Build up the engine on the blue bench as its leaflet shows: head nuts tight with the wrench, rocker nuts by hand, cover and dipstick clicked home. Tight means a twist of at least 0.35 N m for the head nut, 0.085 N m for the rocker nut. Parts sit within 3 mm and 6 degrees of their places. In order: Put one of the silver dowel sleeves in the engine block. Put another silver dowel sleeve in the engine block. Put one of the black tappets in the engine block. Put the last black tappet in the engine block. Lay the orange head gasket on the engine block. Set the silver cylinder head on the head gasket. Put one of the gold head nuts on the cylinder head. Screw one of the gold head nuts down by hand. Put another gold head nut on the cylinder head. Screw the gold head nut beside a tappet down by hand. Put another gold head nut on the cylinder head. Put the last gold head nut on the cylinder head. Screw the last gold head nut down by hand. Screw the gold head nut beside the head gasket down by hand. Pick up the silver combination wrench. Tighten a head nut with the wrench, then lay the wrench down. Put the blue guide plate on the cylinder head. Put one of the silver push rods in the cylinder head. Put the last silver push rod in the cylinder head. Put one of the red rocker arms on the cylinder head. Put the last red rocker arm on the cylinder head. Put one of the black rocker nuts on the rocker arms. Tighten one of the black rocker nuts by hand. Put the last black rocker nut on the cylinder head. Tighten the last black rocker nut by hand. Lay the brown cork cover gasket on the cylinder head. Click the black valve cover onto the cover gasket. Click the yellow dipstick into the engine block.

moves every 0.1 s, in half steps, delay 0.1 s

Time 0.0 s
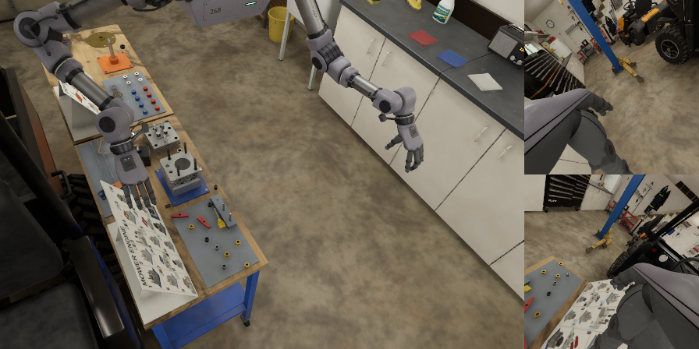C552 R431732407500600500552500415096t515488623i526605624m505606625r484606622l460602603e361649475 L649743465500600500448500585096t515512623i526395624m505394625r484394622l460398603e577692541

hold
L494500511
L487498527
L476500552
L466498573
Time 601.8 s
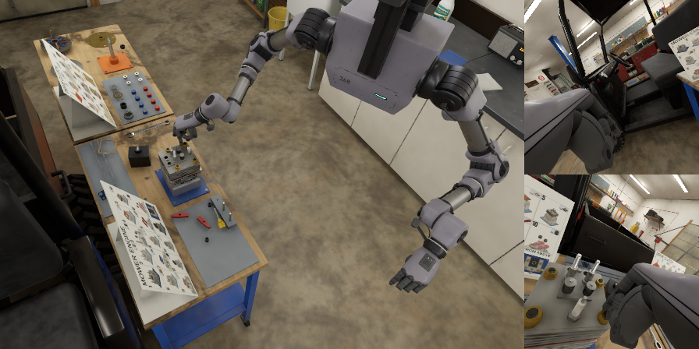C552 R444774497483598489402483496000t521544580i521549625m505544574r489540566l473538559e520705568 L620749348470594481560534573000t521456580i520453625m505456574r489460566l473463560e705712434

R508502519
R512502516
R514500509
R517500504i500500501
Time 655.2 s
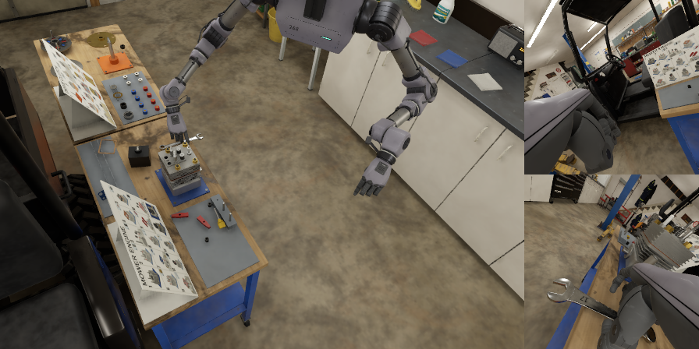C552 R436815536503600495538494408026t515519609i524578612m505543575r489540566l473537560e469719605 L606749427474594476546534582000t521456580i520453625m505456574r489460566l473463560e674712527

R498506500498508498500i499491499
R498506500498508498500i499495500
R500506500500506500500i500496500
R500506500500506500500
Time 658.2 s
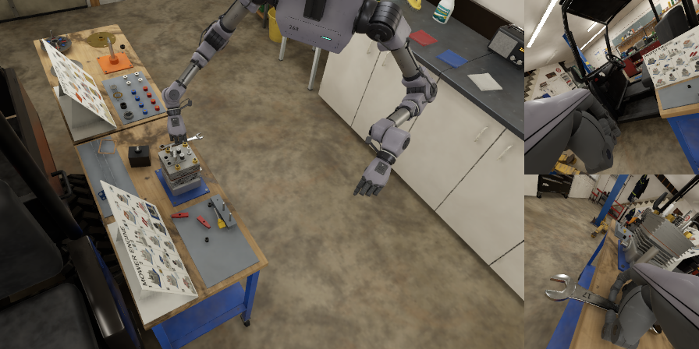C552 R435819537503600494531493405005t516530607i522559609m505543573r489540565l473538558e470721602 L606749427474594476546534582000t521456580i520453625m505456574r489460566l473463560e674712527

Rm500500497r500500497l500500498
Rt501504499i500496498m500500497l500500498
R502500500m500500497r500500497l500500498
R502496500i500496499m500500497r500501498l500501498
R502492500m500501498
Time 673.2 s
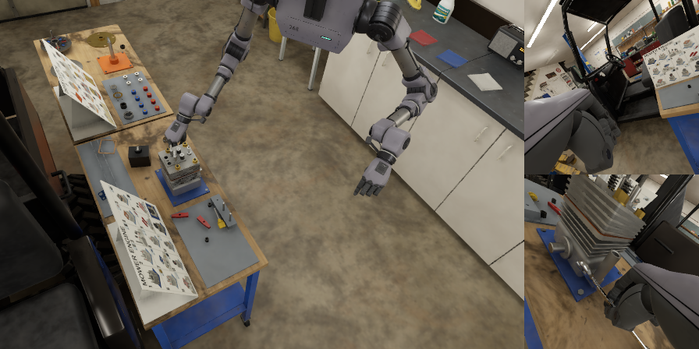C552 R435811517499600493446493416000t515544622i521554624m505554623r488543555l472540551e493731599 L606749427474594476546534582000t521456580i520453625m505456574r489460566l473463560e674712527

R500500500502500500500t501503499
R500502500502502500500t500502499m500499500
R502504498504504499500t500501500i500499500
R502506498503504497500t500501500m500500501
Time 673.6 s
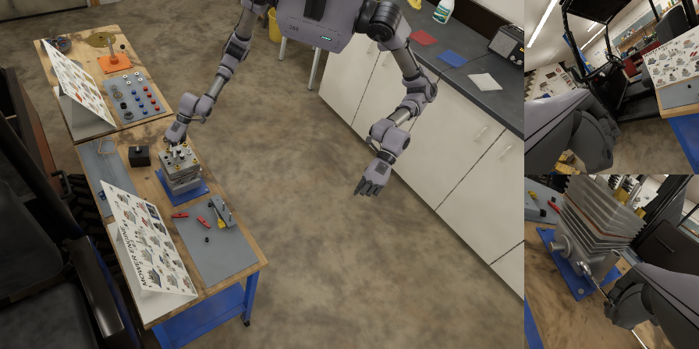C552 R435811517499600494445494416000t515544622i521554624m505554624r488543555l472540551e493731599 L606749427474594476546534582000t521456580i520453625m505456574r489460566l473463560e674712527

R502506498503504497500t500501500r500499501
R500506500503504497500t500501500l500500501
R500506500503504497500m500499500r500499502
R500506498504504499500
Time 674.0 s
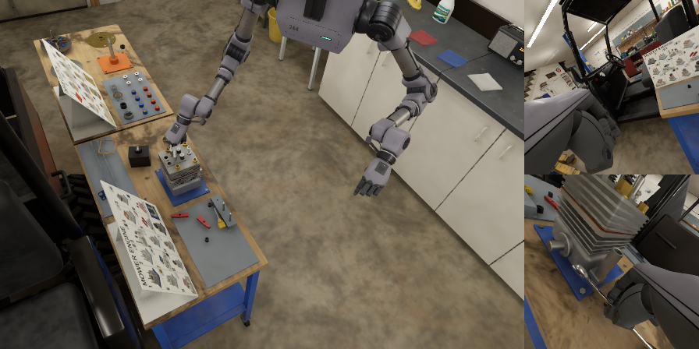C552 R435813517501600497443498418000t515543623i521555625m505554625r488542556l472540551e494732597 L606749427474594476546534582000t521456580i520453625m505456574r489460566l473463560e674712527

R500506498506504499500l500500501
R502506498505504497500i500498500r500500501
R500506500503504497500l500499501
R500504500
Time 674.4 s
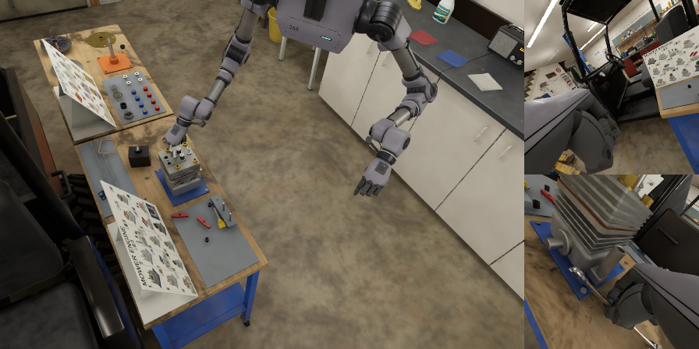C552 R435814517502600500441501420000t515543623i521554625m505554625r488542558l472540552e494732595 L606749427474594476546534582000t521456580i520453625m505456574r489460566l473463560e674712527

R500502500502502500500m500499499
R500500498502502500500
hold
Rm500499500
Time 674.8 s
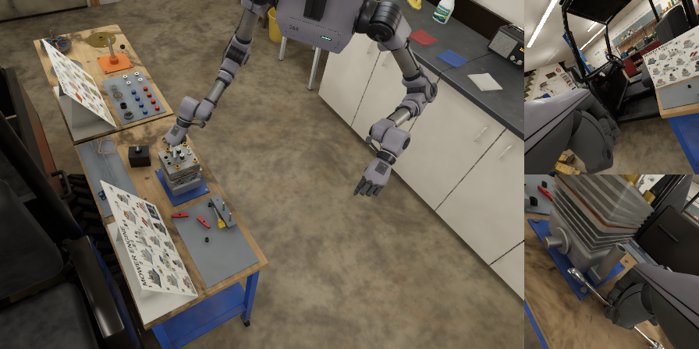C552 R435815517503600501439503421000t515543623i521554625m505554624r488542558l473539553e494733594 L606749427474594476546534582000t521456580i520453625m505456574r489460566l473463560e674712527

R500500500
hold
hold
Rt500501500i500499500m500500499
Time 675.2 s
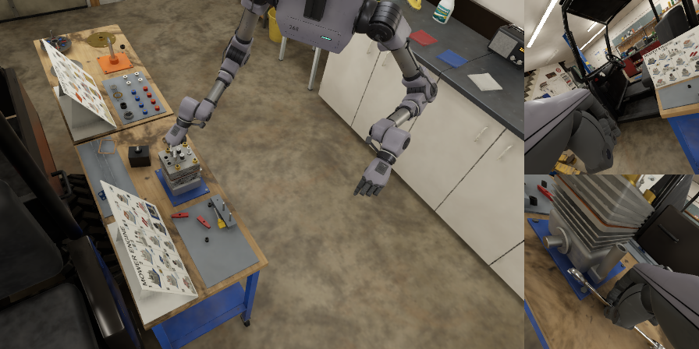C552 R435815517503600501439503421000t515543623i521554625m505554625r488542558l473539553e494733594 L606749427474594476546534582000t521456580i520453625m505456574r489460566l473463560e674712527

R500500498t500499500i500501500m500501500
hold
Rt500499500i500501500m500501500
Rt500499500i500501500m500502500
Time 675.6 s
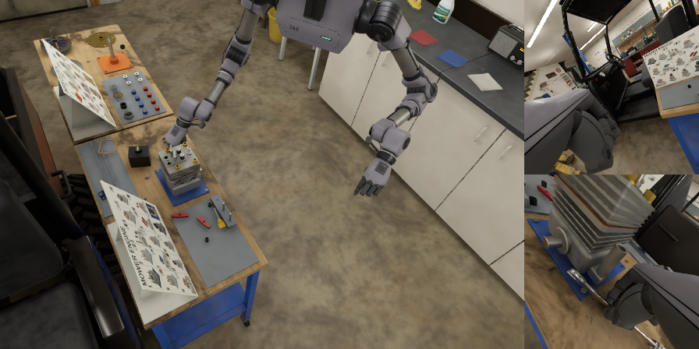C552 R435815517503600501439503421000t515541623i521555625m505555625r488542558l473539553e494733593 L606749427474594476546534582000t521456580i520453625m505456574r489460566l473463560e674712527

Rt500498500i500502500m500503500
Ri500502500m500502500
hold
hold
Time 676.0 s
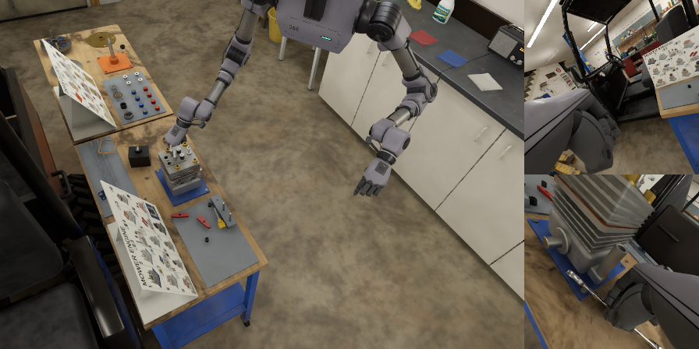C552 R435815517503600501439503421003t515539623i521557625m505557625r488542558l473539553e494733594 L606749427474594476546534582000t521456580i520453625m505456574r489460566l473463560e674712527

hold
hold
R498500498
hold
hold
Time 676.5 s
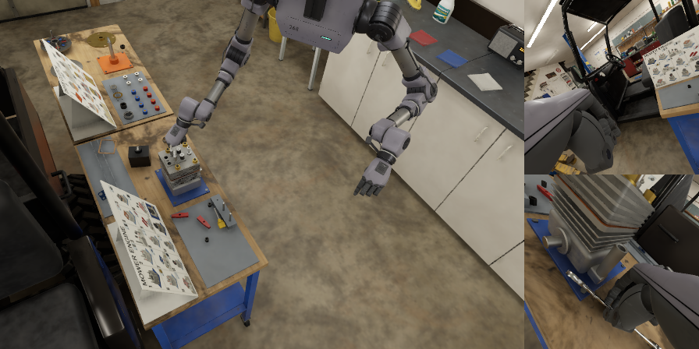C552 R435815516503600501439503421003t515539623i521557625m505557625r488542558l473539553e494733593 L606749427474594476546534582000t521456580i520453625m505456574r489460566l473463560e674712527

R500498500
hold
R500496500498502498500
R500494502496502499500
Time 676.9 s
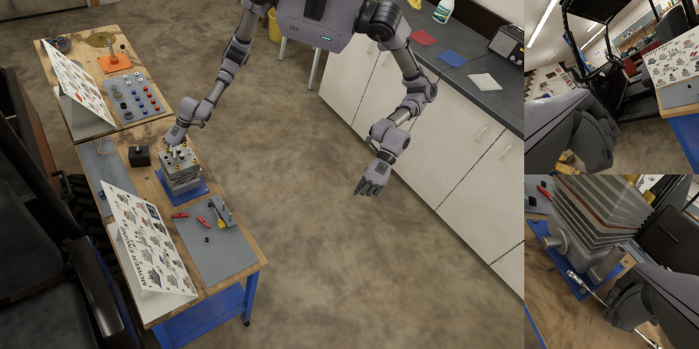C552 R435814516503600501439503421003t515539623i521557625m505557625r488542558l473539553e494733593 L606749427474594476546534582000t521456580i520453625m505456574r489460566l473463560e674712527

R500494502494502501500
R500494502494502501500
R500494500
R500494500496502499500
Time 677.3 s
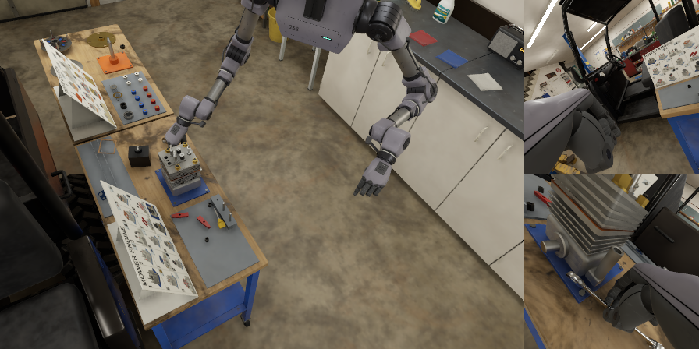C552 R435813516503600497438500422004t515538623i521558625m505557625r488542558l473539553e494732595 L606749427474594476546534582000t521456580i520453625m505456574r489460566l473463560e674712527

R500496500
R500496502496500501500
R500496500496500501500i500499499
hold
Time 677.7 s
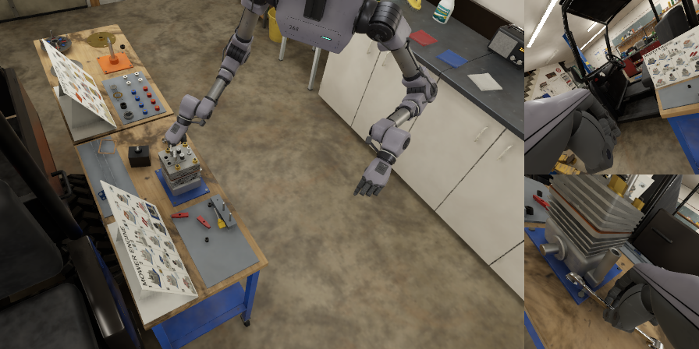C552 R435812517503600495438498422004t515538623i521558625m505558625r488542558l473539553e494732597 L606749427474594476546534582000t521456580i520453625m505456574r489460566l473463560e674712527

Rt501501499
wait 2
Rt500501500i500499500
Rt500496501i500501500r500498508l500499507
Rt500495502i500502501m500496501
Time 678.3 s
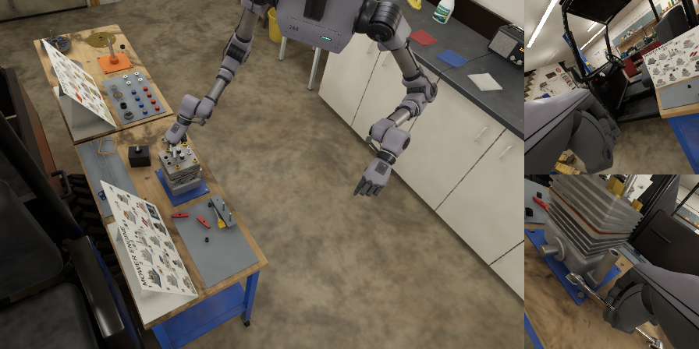C552 R435812516503600494437497422004t516539623i521558625m505558625r488542558l473539553e494732597 L606749427474594476546534582000t521456580i520453625m505456574r489460566l473463560e674712527

Rl500499505
Rm500496500
Rt500502499i500498499m500499499
Rt500507498i500496499m500498498r500500499l500500499
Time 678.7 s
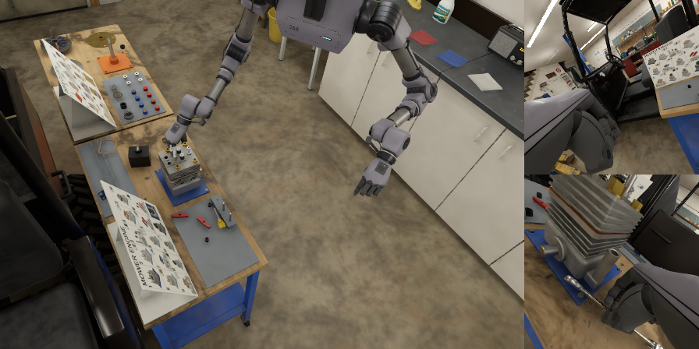C552 R435812516503600494437497422009t515533625i522560626m505554626r489540566l473538559e494732597 L606749427474594476546534582000t521456580i520453625m505456574r489460566l473463560e674712527

Rt500510497i500495498m500496498r500500497l500500497
hold
Rt501505499m500495498r500500497
Rr500500497l500500498
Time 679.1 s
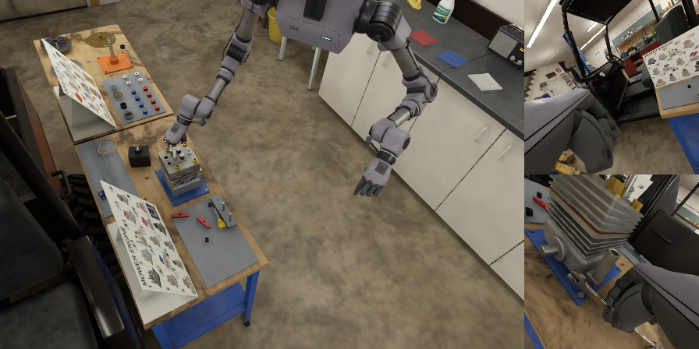C552 R435812516503600494437497422002t515538623i521556624m505554625r489540564l473538557e494732597 L606749427474594476546534582000t521456580i520453625m505456574r489460566l473463560e674712527

Rl500500498
Ri500498500r500500497l500500498
Rl500501498
Rt500505499m500495498r500501497l500501498
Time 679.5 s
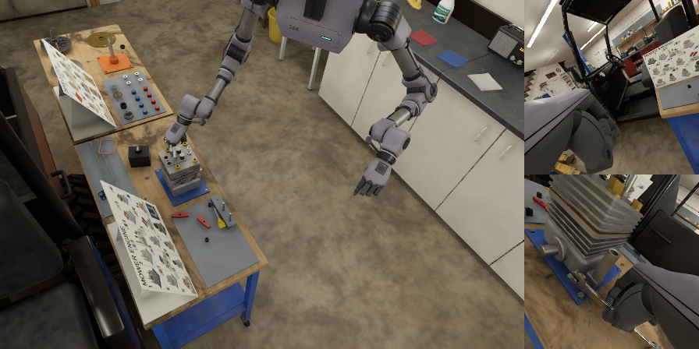C552 R435812516503600494437497422002t516538624i521556624m505554625r489540560l473538555e494732597 L606749427474594476546534582000t521456580i520453625m505456574r489460566l473463560e674712527

hold
Rt500506498i500497499r500501498l500501498
R500500502
Rm500494497r500501499
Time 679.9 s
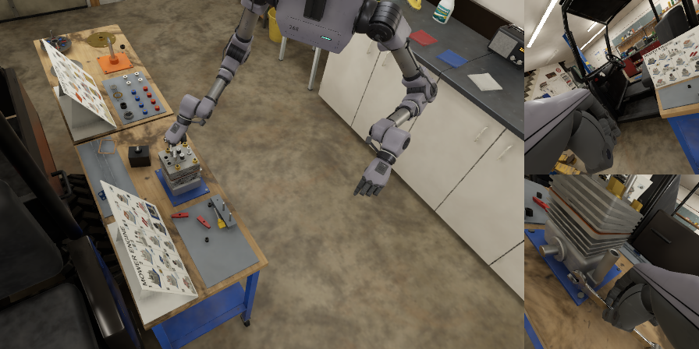C552 R435812516503600494437497422001t515538624i521556625m505553625r488541557l473539552e494732597 L606749427474594476546534582000t521456580i520453625m505456574r489460566l473463560e674712527

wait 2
Rt501512496i500494498m500492496
Rt502518493i499491496m500489494l500501500
R500498500t502519493
R500494500
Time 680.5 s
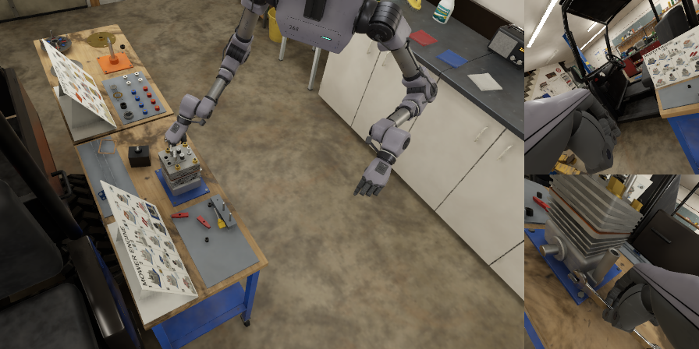C552 R435812517503600494437497422000t515538624i521555624m505552625r488542556l472540551e494732597 L606749427474594476546534582000t521456580i520453625m505456574r489460566l473463560e674712527

R500488500r500501499
R501486504i499491497l500500499
R501482506
R502478508
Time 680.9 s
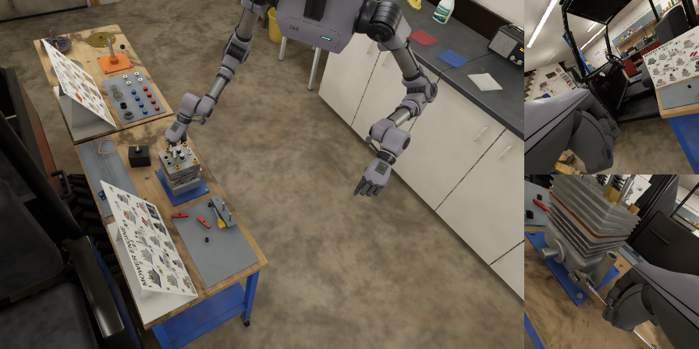C552 R435810517503600494437497422000t515539624i521555624m505552625r488543556l472540551e494732598 L606749427474594476546534582000t521456580i520453625m505456574r489460566l473463560e674712527

R500480508
R501484506
R501490504
hold
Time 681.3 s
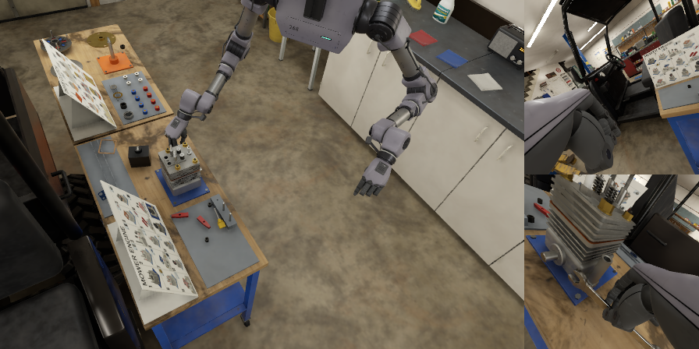C552 R436806518503600494437497422000t515539624i521555625m505552625r488543555l472540551e493730602 L606749427474594476546534582000t521456580i520453625m505456574r489460566l473463560e674712527

hold
hold
R496486509
R490472522
R485460536502498502500
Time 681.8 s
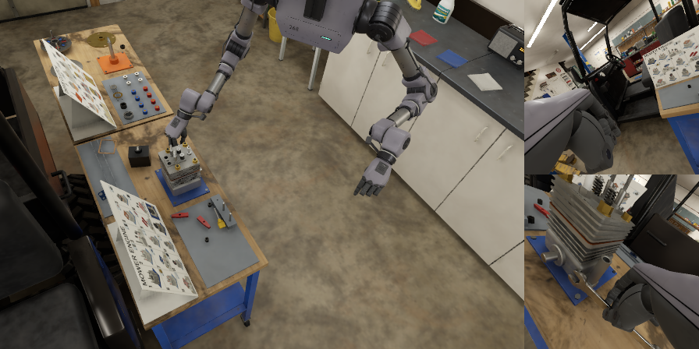C552 R435805519503600494437497422000t515539624i521555625m505552625r488543555l472540551e493730603 L606749427474594476546534582000t521456580i520453625m505456574r489460566l473463560e674712527

R486456538507496503500
R492468528516492507500
R495486515522486510500
R498496509525484511500
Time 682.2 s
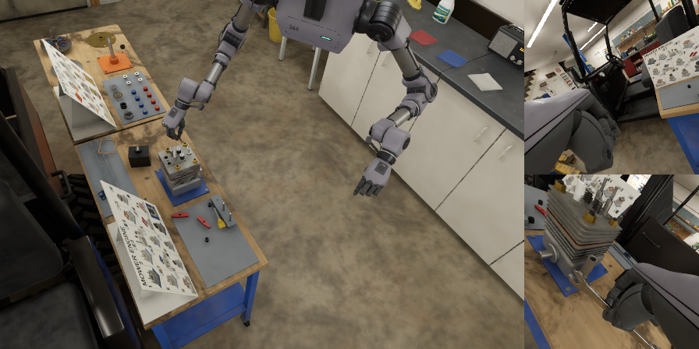C552 R432797526500600499440500420000t515539624i521555625m505552625r488543555l472540551e488725612 L606749427474594476546534582000t521456580i520453625m505456574r489460566l473463560e674712527

R496494509527482513500
R496492511525482513500
R494490509525482511500
R492488512525480511500
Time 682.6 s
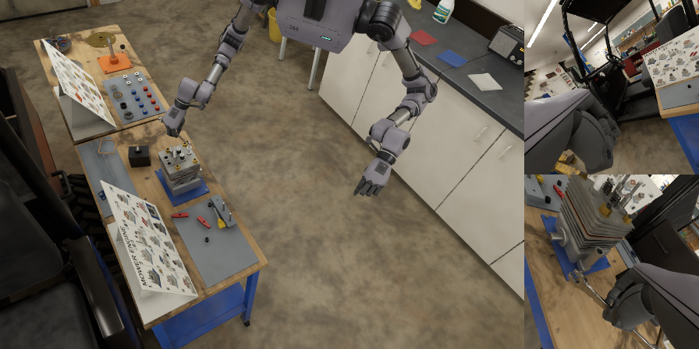C552 R432796529491598517450510414000t515539624i521555625m505552625r488543555l472540551e488726609 L606749427474594476546534582000t521456580i520453625m505456574r489460566l473463560e674712527

R490486510525480513500
R488486513525480513500
R488486513525480511500
R486484513523480511500i499490496m500490495
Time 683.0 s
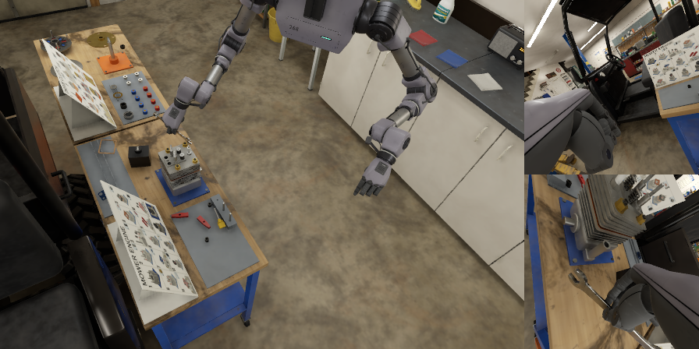C552 R429794532479592532461522411000t515539624i521555625m505552625r488543555l472540551e488727607 L606749427474594476546534582000t521456580i520453625m505456574r489460566l473463560e674712527

R486482513523480511500
R486480513525480511500
R484478514524480509500
R484478514522478510500
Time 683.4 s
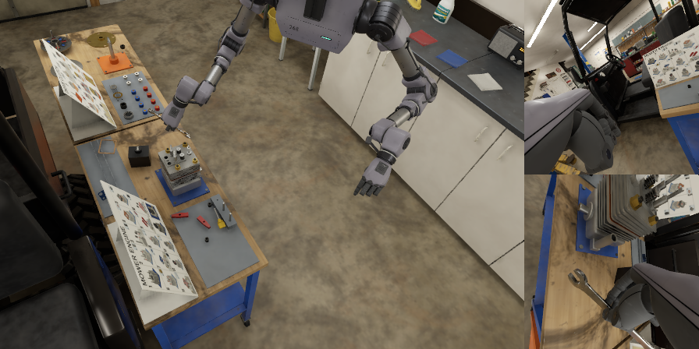C552 R426790535466584543471534410000t515539624i521555625m505552625r488543555l472540551e488728605 L606749427474594476546534582000t521456580i520453625m505456574r489460566l473463560e674712527

R484478514523478511500
R484478514525480511500
R484478512524480509500
R482476512524480509500
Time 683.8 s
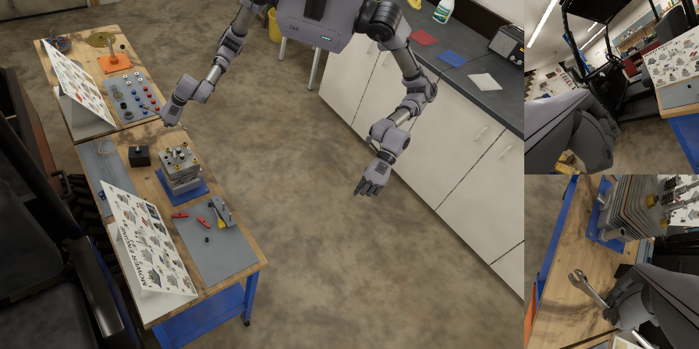C552 R422785539453573550482547414000t515539624i521555625m505552625r488543555l472540551e487728604 L606749427474594476546534582000t521456580i520453625m505456574r489460566l473463560e674712527

R483474514524480509500
R483474514524480509500t502517493
R482472512524478509500
R482470512524478509500
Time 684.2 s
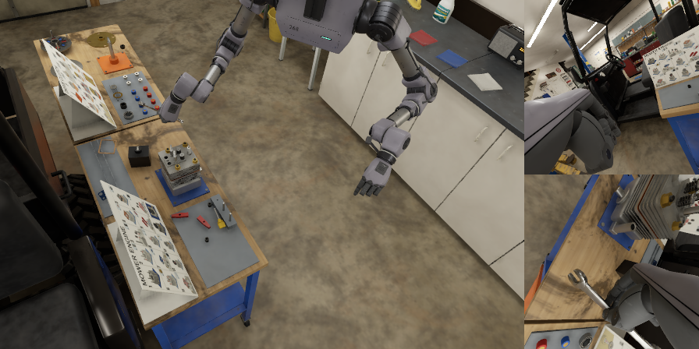C552 R418779542442561554491561421000t515539624i521555625m505552625r488543555l472540551e486728603 L606749427474594476546534582000t521456580i520453625m505456574r489460566l473463560e674712527

R482470510524480509500
R482472512526480507500
R482472510526480507500
R482470510524480507500
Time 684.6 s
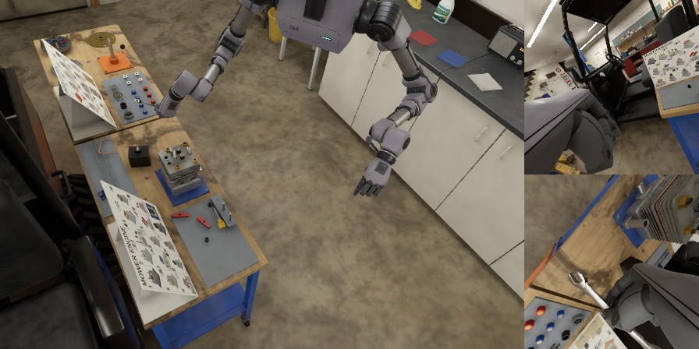C552 R414773544430547553498574432000t516539624i521555625m505552625r488543555l472540551e485728602 L606749427474594476546534582000t521456580i520453625m505456574r489460566l473463560e674712527

R484470510524480507500
R484468510526480507500
R481468508528482506500
R481468508526482507500
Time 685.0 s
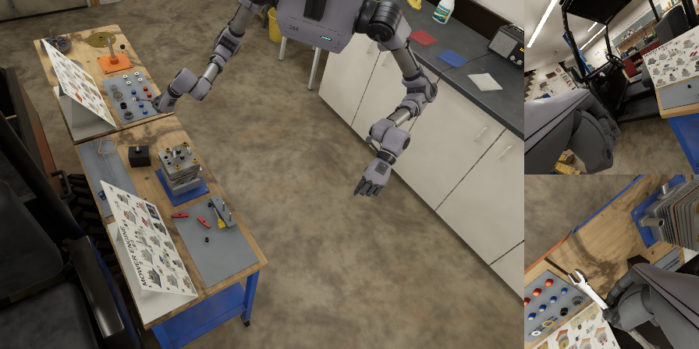C552 R410766546420535550503584446000t516539624i521555625m505552625r488543555l472540551e483727602 L606749427474594476546534582000t521456580i520453625m505456574r489460566l473463560e674712527

R484470510526482507500
R486470509528480506500
R483468508528482506500t501516494i499489495
R483468506528482504500
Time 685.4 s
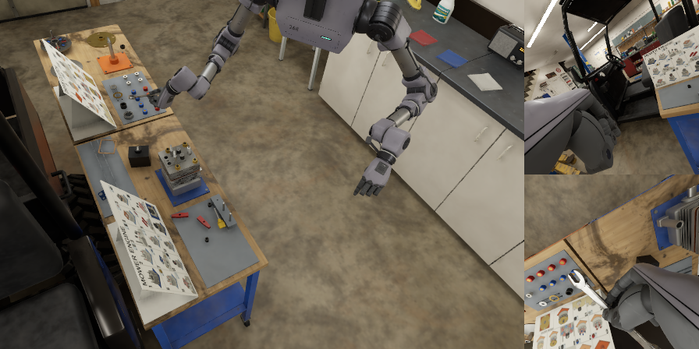C552 R406759547413522544505593464000t516539624i521555625m505552625r488543555l472540551e482727602 L606749427474594476546534582000t521456580i520453625m505456574r489460566l473463560e674712527

R485468505528482504500
R487468505528482504500
R487468505528482504500
R485468505528484504500
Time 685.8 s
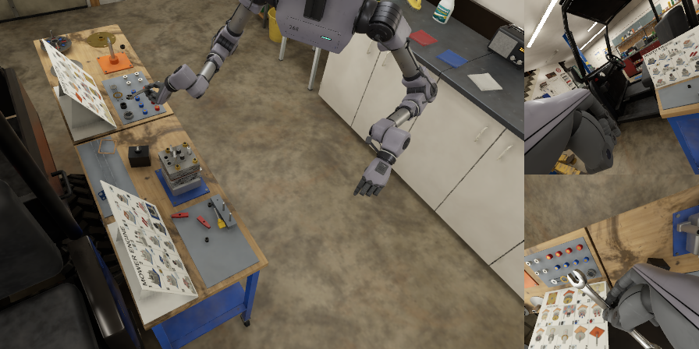C552 R403752548407511535506599484000t515538624i521554624m505552625r488543555l472540551e480726602 L606749427474594476546534582000t521456580i520453625m505456574r489460566l473463560e674712527

R484468503530484506500
R488470503526486505500
R490474502523488503500
R492480502517490503500
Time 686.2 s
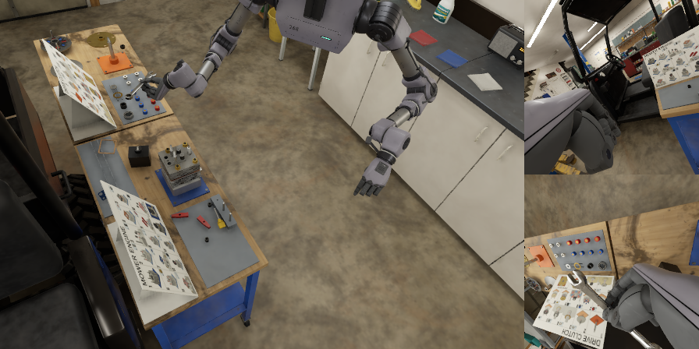C552 R400746549403502525503600504000t515538624i521554624m505552625r488543555l472540551e479725602 L606749427474594476546534582000t521456580i520453625m505456574r489460566l473463560e674712527

R494486501513494501500
R498492500
hold
hold
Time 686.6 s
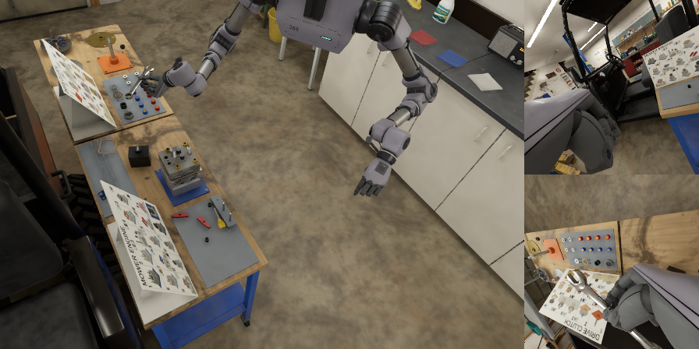C552 R399742549402499521502599514000t515538624i521554624m505552625r488543555l472540551e478725602 L606749427474594476546534582000t521456580i520453625m505456574r489460566l473463560e674712527

hold
B502502502
B508507507
B517516514
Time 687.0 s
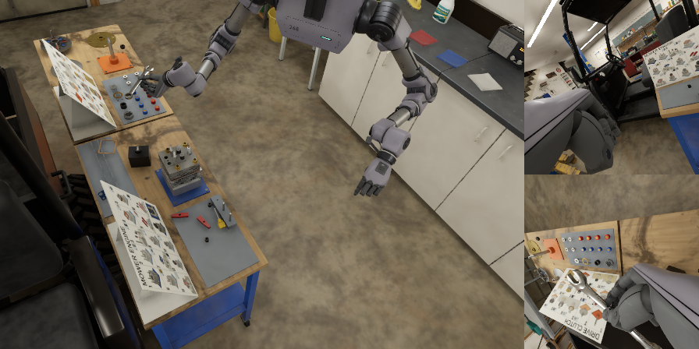C552 R399742548402499520502599514000t515538624i521554624m505552625r488543555l472540551e478725602 L607749427474594476546534582000t521456580i520453625m505456574r489460566l473463560e674712527

B526525521
B534533527
B539539532
B543544536
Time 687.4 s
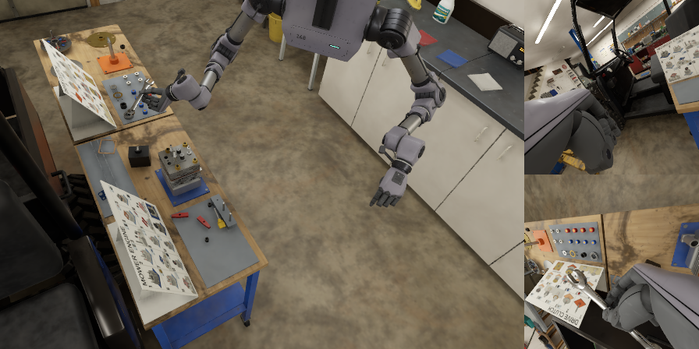C552 R406742522401499514501599513000t515538624i521554624m505552625r488543555l472540551e481725585 L621749415476594474541534585000t521456580i520453625m505456574r489460566l473463560e681712520

B547547539
R502500498500498500500 B549549540
B547548539
B545546537
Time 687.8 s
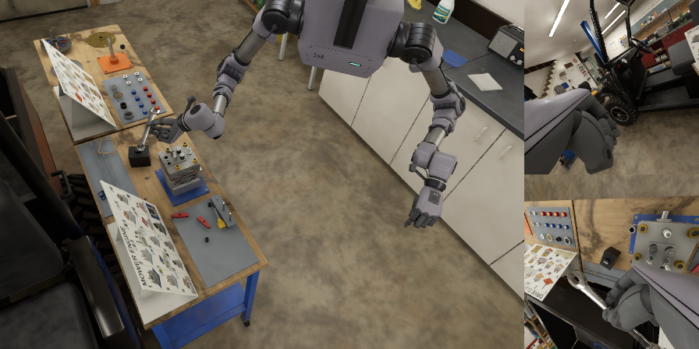C552 R422742479400499503500599514000t515538624i521554624m505552625r488543555l472540551e489725551 L647749396478593472531534589000t521456580i520453625m505456574r489460566l473463560e695712508

B541541534
B536535529
B528528524
B520520517
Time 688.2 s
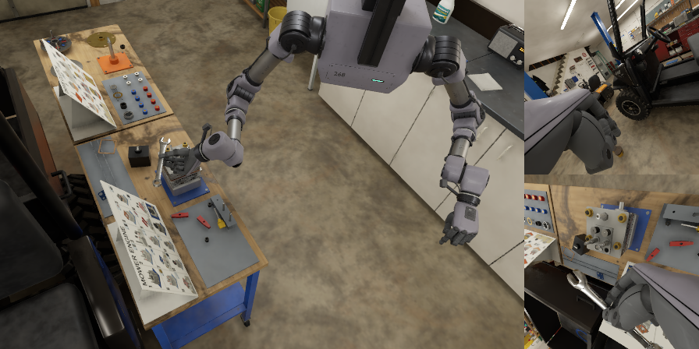C552 R439742444400499493498599514000t515538624i521554624m505552625r488543555l472540551e500725520 L672749383481594470523534591000t521456580i520453625m505456574r489460566l473463560e709712498

B512511510
hold
hold
hold
